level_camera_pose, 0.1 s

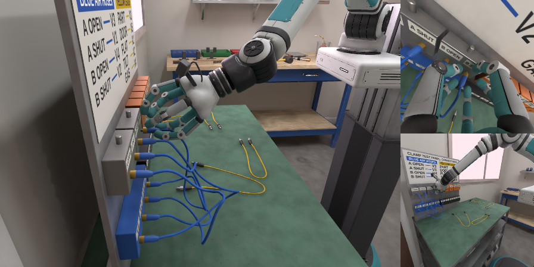R -98 228 519, -86 50 -9, 6 27 96, 41, tips 0 -28 147, 28 -9 147, 17 23 147, -16 23 146, -27 -9 147. Base. Camera 520, 0 45 90, 100 -1 0
R476557380414550491506527596041t500500500i500500500m500500500r500500500l500500500 B500500500

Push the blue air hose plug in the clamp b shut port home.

R475560380414550491505527596035t500504500i495502500m497497500r502497500l504501500
